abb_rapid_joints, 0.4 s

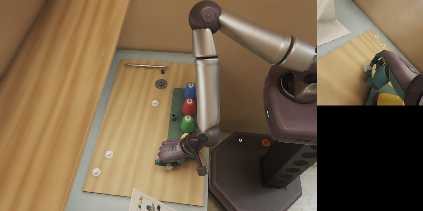R joints 9 72 51 116 40 -60 -59, 475 236 833, 9 1 -100, 98 17 9, 4, tips 19 34 106, 18 59 108, 6 45 63, -10 43 56, -22 42 51. Torso joints 745. Base. Camera 420 578 1758, 11 -54 -83, -99 -13 -5
MoveAbsJ [9.4,72.0,50.6,115.7,40.4,-59.7,-58.7], vmax, fine, tool0;
g_MoveTo 3.5;
Set_thumb [19.4,33.5,106.3];
Set_index [18.5,59.3,108.0];
Set_middle [6.3,44.8,62.7];
Set_ring [-9.7,42.8,55.8];
Set_little [-21.9,41.7,51.1];
Set_torso [744.9];
Set_base [0.0,0.0,0.0];

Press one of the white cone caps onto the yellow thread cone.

MoveAbsJ [14.9,61.8,57.4,125.3,51.3,-64.8,-55.6], vmax, fine, tool0;
g_MoveTo 0.0;
Set_thumb [19.5,39.8,103.6];
Set_index [19.6,53.4,105.5];
Set_middle [6.3,44.0,63.2];
Set_ring [-10.2,42.4,56.0];
Set_little [-21.2,40.8,51.8];
Set_base [0.1,-0.1,0.0];
